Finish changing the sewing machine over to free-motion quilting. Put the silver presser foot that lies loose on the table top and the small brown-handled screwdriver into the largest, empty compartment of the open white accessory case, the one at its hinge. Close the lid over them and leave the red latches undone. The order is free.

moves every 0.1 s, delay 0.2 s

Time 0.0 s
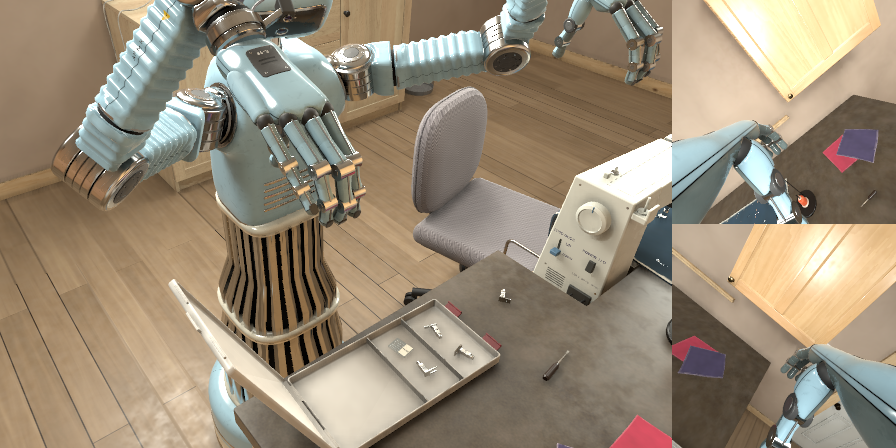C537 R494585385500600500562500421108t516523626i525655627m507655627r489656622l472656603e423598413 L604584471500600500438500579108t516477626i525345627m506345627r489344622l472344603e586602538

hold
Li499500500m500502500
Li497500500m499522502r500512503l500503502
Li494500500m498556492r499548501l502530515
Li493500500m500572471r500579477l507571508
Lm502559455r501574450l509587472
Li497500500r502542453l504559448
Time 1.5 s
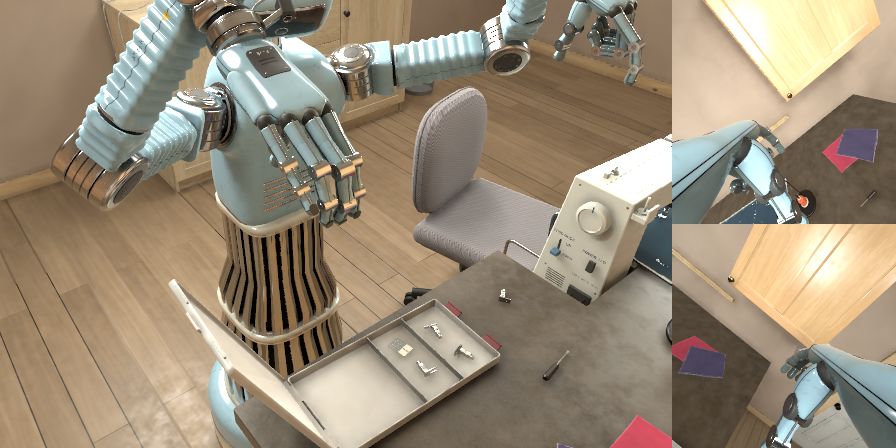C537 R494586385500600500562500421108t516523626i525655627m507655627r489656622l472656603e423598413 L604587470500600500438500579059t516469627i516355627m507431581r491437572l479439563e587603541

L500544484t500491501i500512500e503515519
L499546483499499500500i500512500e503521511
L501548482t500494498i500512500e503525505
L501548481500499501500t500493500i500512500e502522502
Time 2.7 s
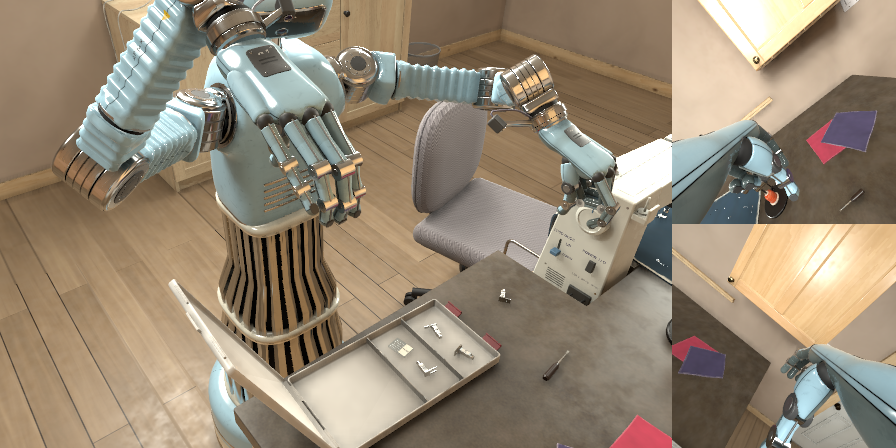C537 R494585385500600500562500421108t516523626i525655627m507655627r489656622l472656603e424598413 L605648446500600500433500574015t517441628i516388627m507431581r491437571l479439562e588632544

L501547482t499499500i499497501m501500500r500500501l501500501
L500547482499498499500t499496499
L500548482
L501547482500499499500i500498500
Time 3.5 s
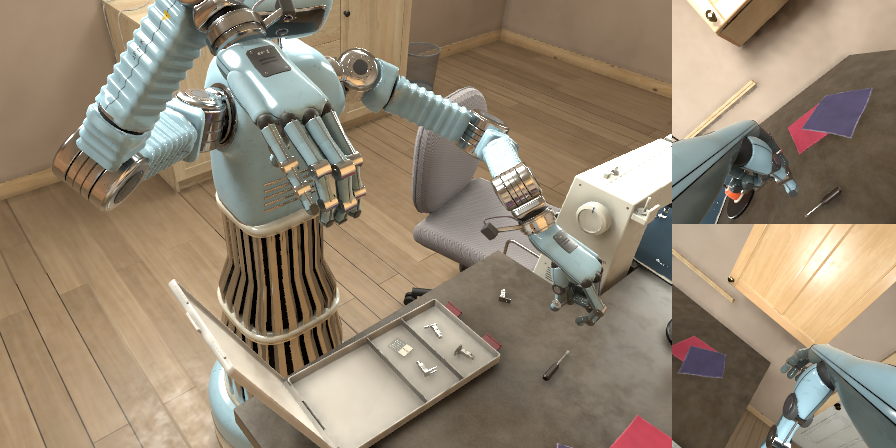C537 R494585385500600500562500421108t516523626i525655627m507655627r489656622l472656603e424598413 L606690431499600501430499571010t517435627i516388628m507430581r491437572l480439563e581654533

L501512495
L501504499
hold
hold
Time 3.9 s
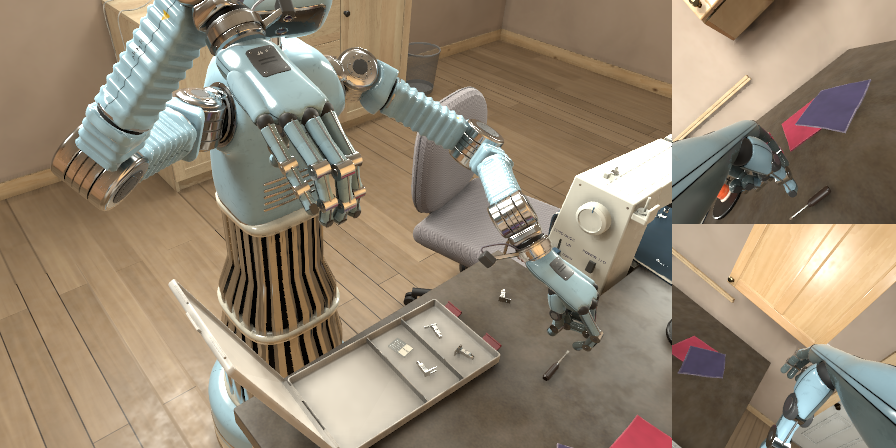C537 R494585385500600500562500421108t516523626i525655627m507655627r489656622l472656603e423598413 L606697428500600500429500570010t517435627i516388628m507430581r491437572l480439563e579656531

hold
hold
L500509500
L499520499
L499532498
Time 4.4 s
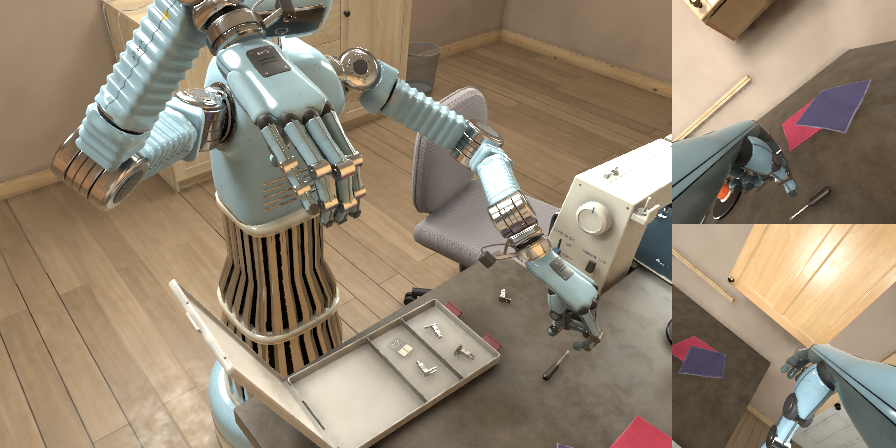C537 R494585385500600500562500421108t516523626i525655627m507655627r489656622l472656603e423598413 L606698428500600500429500570010t517435627i516388628m507430581r491437572l480439563e578657531

L499538498
L499534499
L499525500
L500516500
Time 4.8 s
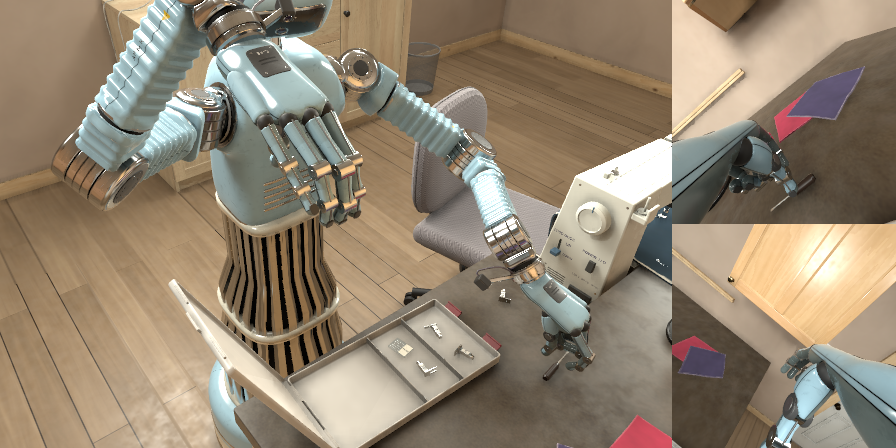C537 R494585385500600500562500421108t516523626i525655627m507655627r489656622l472656603e423598413 L606713427500600500429500570010t517435627i516388628m507430581r491437572l480439563e574663530

L499510500
L500504500
L500501501
hold
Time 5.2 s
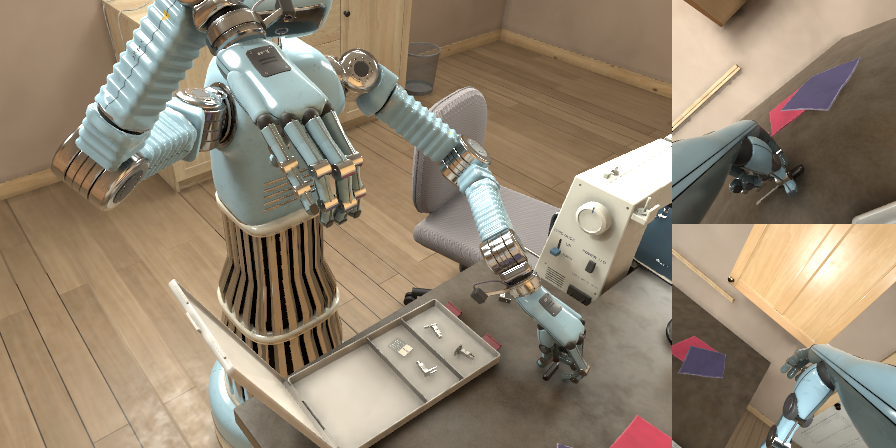C537 R494585385500600500562500421108t516523626i525655627m507655627r489656622l472656603e423598413 L606718427500600500429500570010t517435627i516388627m507430581r491437572l480439563e573666530

hold
Lt499496501i500505500
L500500500t499495502
L500501500i500505500
Lt498495498i500505500
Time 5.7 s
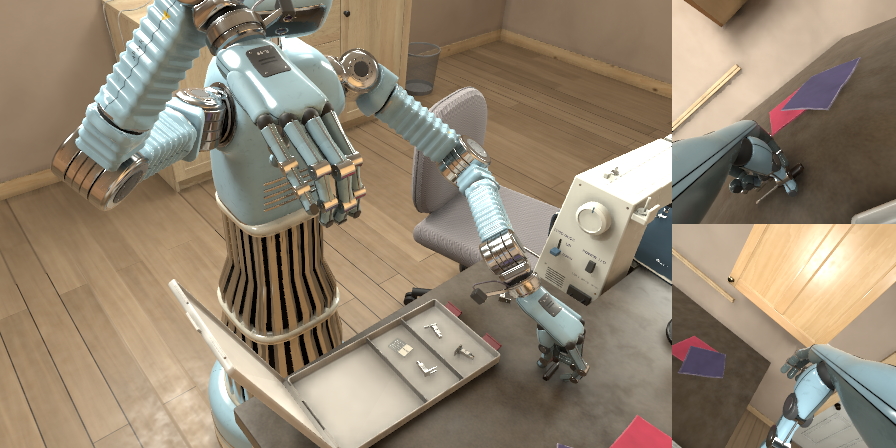C537 R494585385500600500562500421108t516523626i525655627m507655627r489656622l472656603e423598413 L606718427500600500429500570004t518431628i516391627m507431582r491437572l480439563e573666530

Lt498494498i500505500
Lt499487497i501505500
Lt499498499i501505500
hold
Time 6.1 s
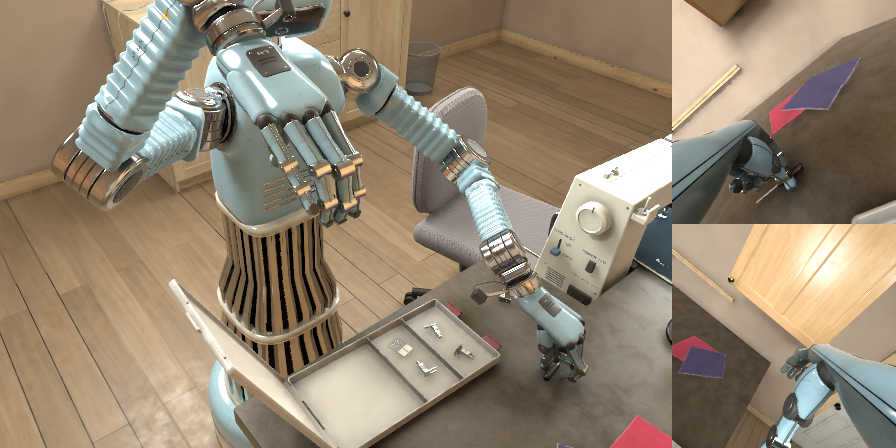C537 R494585385500600500562500421108t516523626i525655627m507655627r489656622l472656603e423598413 L606718427500600500429500570000t518424627i516394627m507431582r491437572l480439563e573666530

Lt498499500i500502500
Lt498494499i500503499m500500497r500500497l500500497
Li500503499m501501496r500501496l501500496
Lt498493498i500504499m501501496
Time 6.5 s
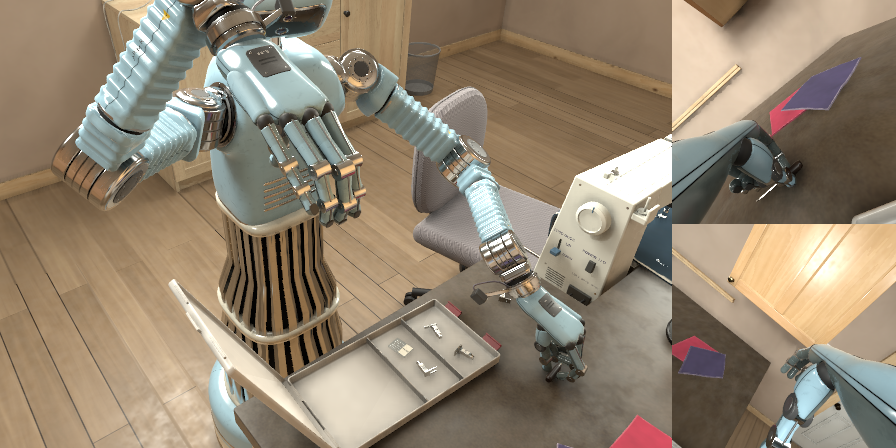C537 R494585385500600500562500421108t516523626i525655627m507655627r489656622l472656603e423598413 L606718427500600500429500570000t518423627i517396628m507430582r491437571l479439562e573666530

Li500504499m501501496r500500496l501500496
Lr500500496
Lm500501496r500500496l501500497
Lr499500496l501500497
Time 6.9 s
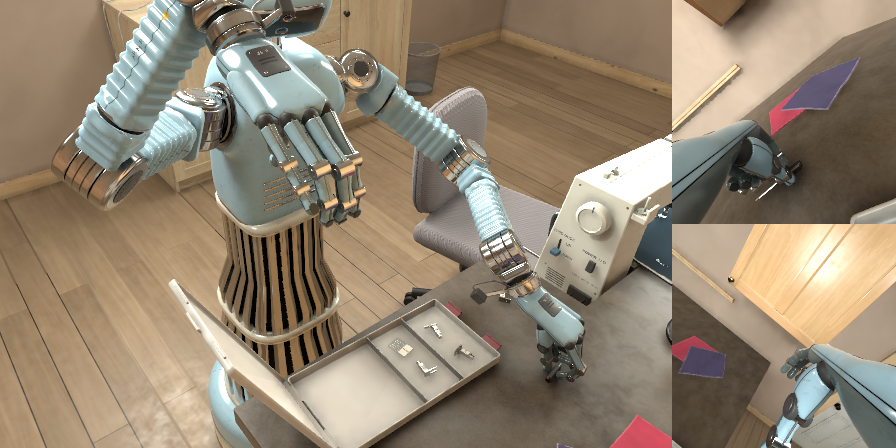C537 R494585385500600500562500421108t516523626i525655627m507655627r489656622l472656603e423598413 L605718427500600500429500570000t518421627i517396627m507429580r491438566l479439557e573666530

Lm500501496l500500497
Lr499499498l500499497
hold
Lm501501496r500498498
hold
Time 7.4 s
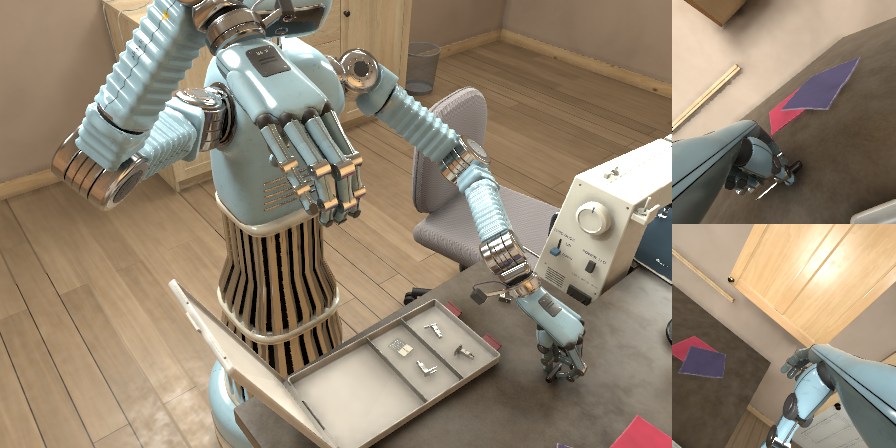C537 R494585385500600500562500421108t516523626i525655627m507655627r489656622l472656603e423598413 L606718427500600500429500570000t518420626i517396627m507429580r491437561l479438553e573666530

Li501505499
L500499500i501506499r499498498l500500499
L500498500
L500493500t498495498r499499498l500499498
L500486500
L497474500500501500500e509488502
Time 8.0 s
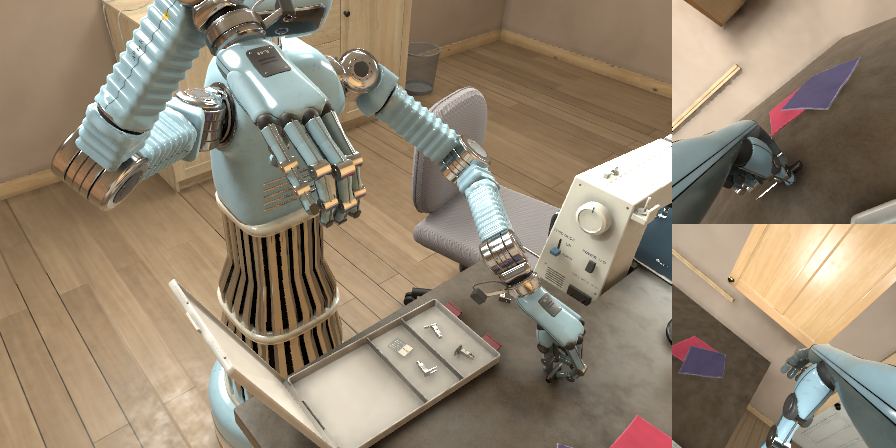C537 R494585385500600500562500421108t516523626i525655627m507655627r489656622l472656603e423598413 L606718427500600500429500570000t518420626i517396627m507429580r490435559l478438552e573665530

L491465499e511485501
L476467497500502500500e506490498
L461473495
L452484495501502500500
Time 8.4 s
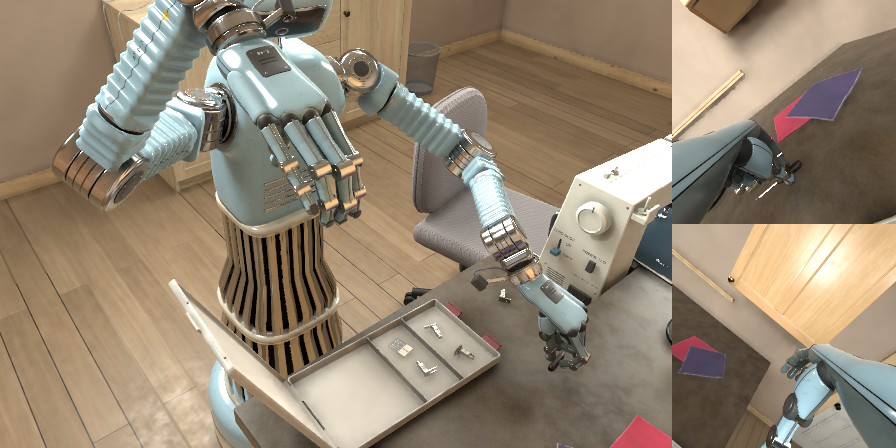C537 R494585385500600500562500421108t516523626i525655627m507655627r489656622l472656603e424598413 L603706427500600500430501571000t518420626i517396627m507429580r490436558l478437551e576661530

L448494494501502501500
L446499494501502501500
L445501494500502500500
L446500494500502500500e486509481
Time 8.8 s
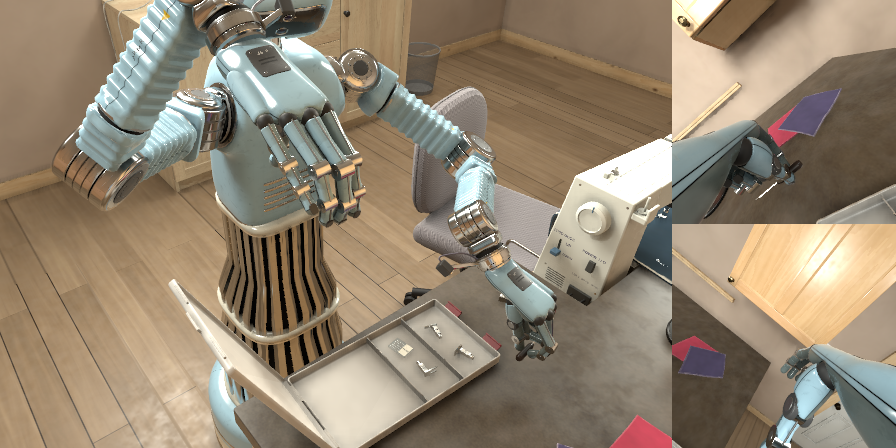C537 R494585385500600500562500421108t516523626i525655627m507655627r489656622l472656603e424598413 L582700424500600500432500573000t518420626i517396627m507429580r490436558l478437551e572664525

L446500494501502500500e484507478
L446500493501502500500e481509477
L446500494500502501500e479509476
L447500494500502501500
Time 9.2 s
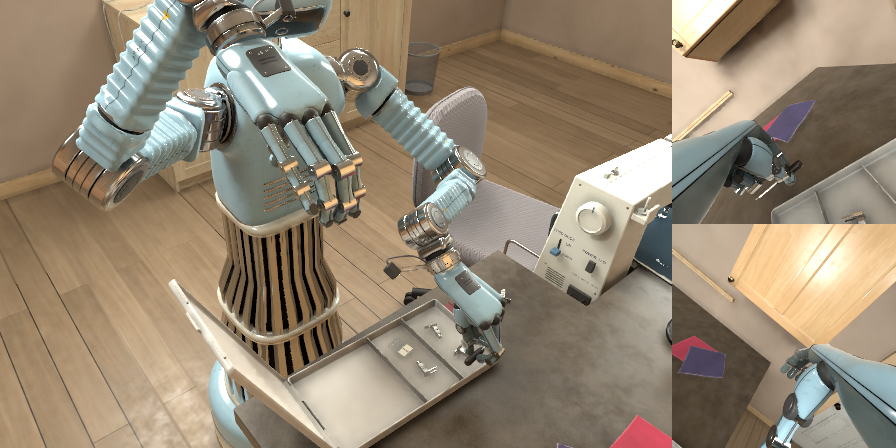C537 R494585385500600500562500421108t516523626i525655627m507655627r489656622l472656603e424598413 L558700421501600500434501575000t518420626i517396627m507429580r490436558l478437551e565669516

L447500494500502500500
L447499494500502500500
L447500494501502500500
L448503494501502500500e470502477
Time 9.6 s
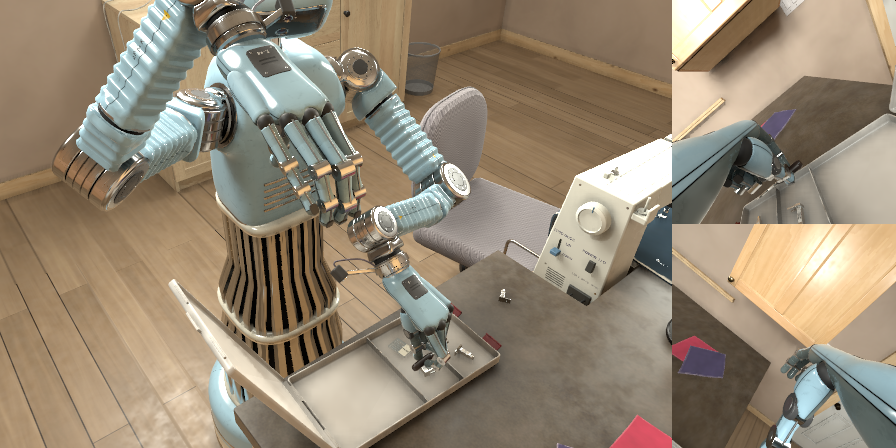C537 R494585385500600500562500421108t516523626i525655627m507655627r489656622l472656603e424598413 L534700418500600499436501577000t518420626i517396627m507429580r490436558l478437551e554672505

L450508494500503501500e471502481
L459519496e473507489
L470530498e477511497
L484530499e485510502
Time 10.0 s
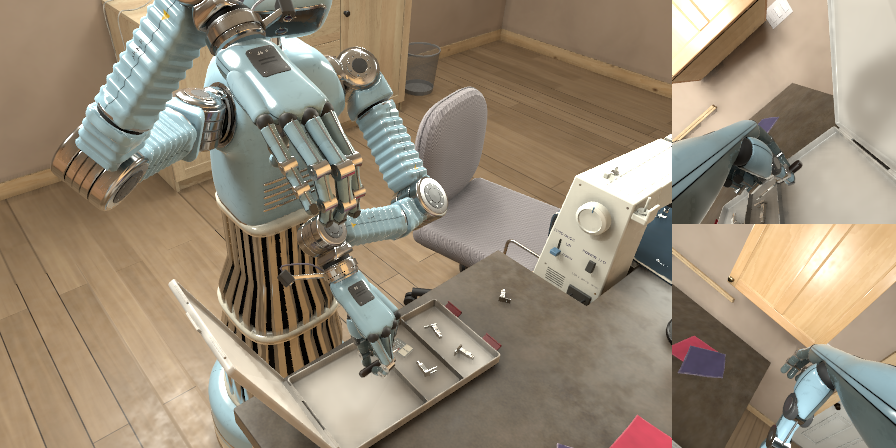C537 R494585385500600500562500421108t516523626i525655627m507655627r489656622l472656603e424598413 L512703415500600500438500579000t518420626i517396627m507429579r490436558l478437551e540674497

L494523500e494507504
L499516501
L501510500
L501504500
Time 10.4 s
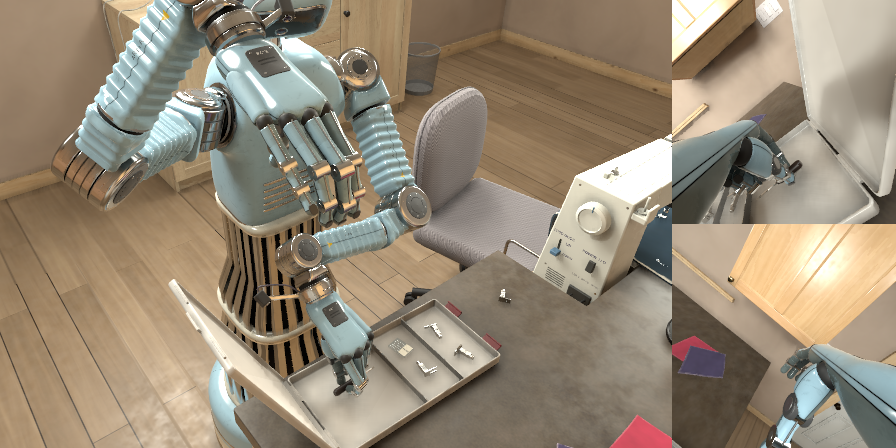C537 R494585385500600500562500421108t516523626i525655627m507655627r489656622l472656603e424598413 L506715415500600500439500579000t518420626i517396627m507429580r490436558l478437551e536678498

hold
hold
Lt499498499i500503499m500501498
Lt500499500i500501500m500501500
Lt500502500i500498500
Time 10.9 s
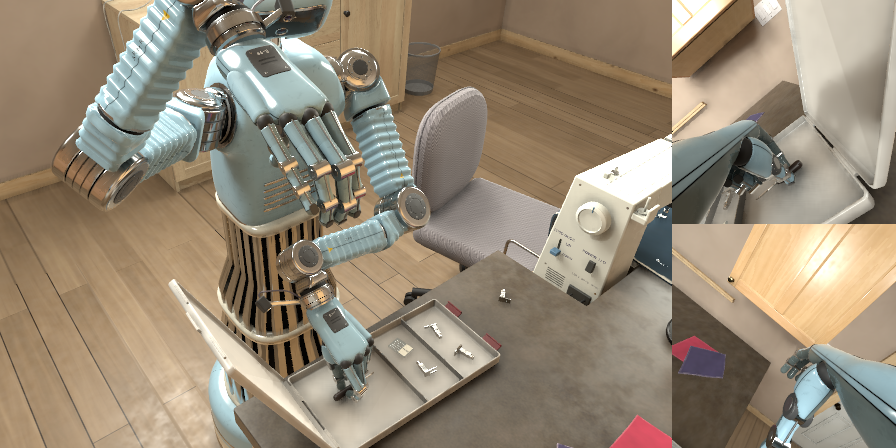C537 R494585385500600500562500421108t516523626i525655627m507655627r489656622l472656603e424598413 L506716415500600500439500579000t518420626i517396627m507429580r490436558l478437551e536678499

Lt500502499i500496500m500500499
Lt499508502i500490500m500500499r500500502l500500502
Lt497515500i499490500m500501500r501504505l501502507
Lt497512500i499497500r500501508l501501505
